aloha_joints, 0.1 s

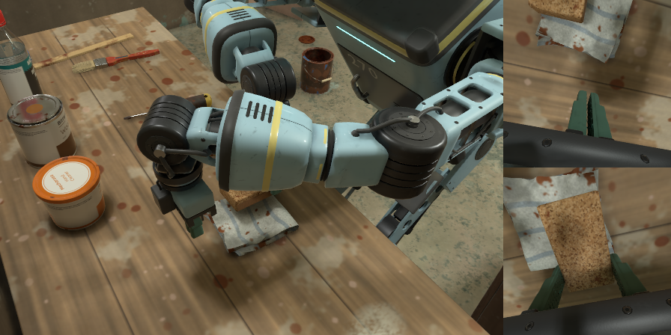R joints 136 -1 -99 85 -76 82 -96, 467 81 60, 0 0 -100, 1 -100 0, 61. L joints 128 15 -88 55 94 -99 -140, 646 140 85, -8 1 -100, 0 100 1, 4. Torso joints 303. Camera 824 600 672, -39 -62 -68, -85 53 0
[2.238, 0.268, -1.537, 0.964, 1.645, -1.727, -2.441, 0.04, 2.377, -0.009, -1.733, 1.490, -1.334, 1.430, -1.683, 0.56, 0.303]

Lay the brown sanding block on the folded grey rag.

[2.238, 0.269, -1.537, 0.965, 1.645, -1.726, -2.441, 0.06, 2.348, -0.010, -1.754, 1.478, -1.359, 1.410, -1.694, 0.47, 0.303]
